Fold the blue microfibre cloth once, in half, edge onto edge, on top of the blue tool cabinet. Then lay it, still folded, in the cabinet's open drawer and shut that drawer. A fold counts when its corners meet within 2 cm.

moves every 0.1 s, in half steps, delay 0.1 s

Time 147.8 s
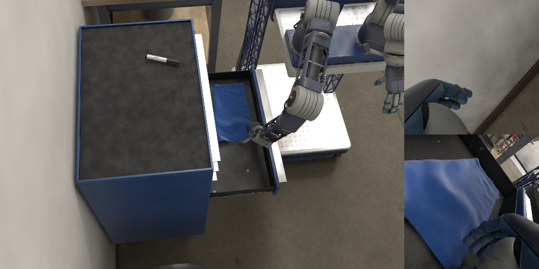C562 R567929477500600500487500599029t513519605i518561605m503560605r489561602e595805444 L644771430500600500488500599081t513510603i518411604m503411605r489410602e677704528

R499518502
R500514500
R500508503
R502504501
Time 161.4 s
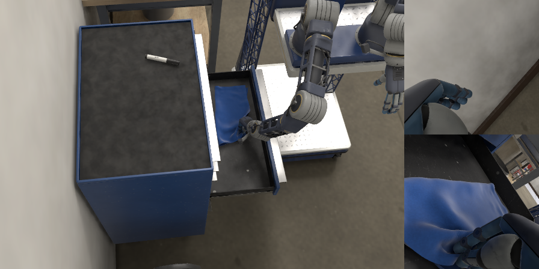C562 R560930485499600503463497593000t511536605i523542605m503547608r489539602e600810444 L644771430500600500488500599081t513510603i518411604m503411605r489410602e677704528

Rt501489500i496513501m501511499r499518501
Rt502482499i498517500m501513499r500518501
Rt503480499i499517499m501512498r501510499
Rt501488499i498510499m501506499r501507499
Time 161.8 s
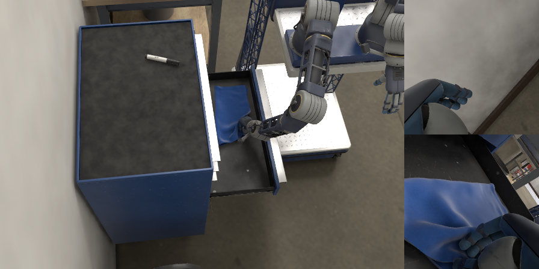C562 R560930485499600503463497593024t512522605i519558606m503559606r489557603e600810444 L644771430500600500488500599081t513510603i518411604m503411605r489410602e677704528

Rt500496500i499503500
hold
Rm500499500
hold
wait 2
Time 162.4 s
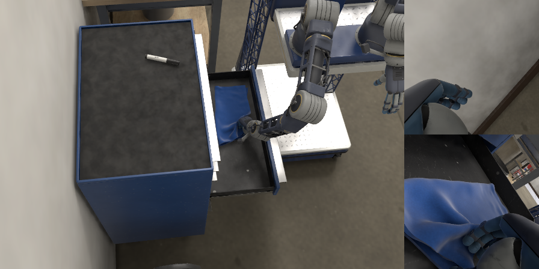C562 R560930485499600503464497593030t512518605i518561605m504560605r490561602e600810444 L644771430500600500488500599081t513510603i518411604m503411605r489410602e677704528

R502496501
hold
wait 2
R507492508496500499500t501504500i500498500m500499500r500494500
R513486512492500497500t501511498i500494499m500497499
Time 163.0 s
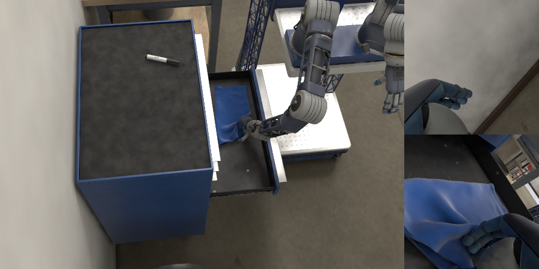C562 R560930485499600503463497593030t512518605i518561605m504560605r490561602e600810444 L644771430500600500488500599081t513510603i518411604m503411605r489410602e677704528

R519490514491500496500t500505499i500497500m500498500r500495500
R520498513492500497500t500499500r500502500
R513500510496500499500
Ri500501500
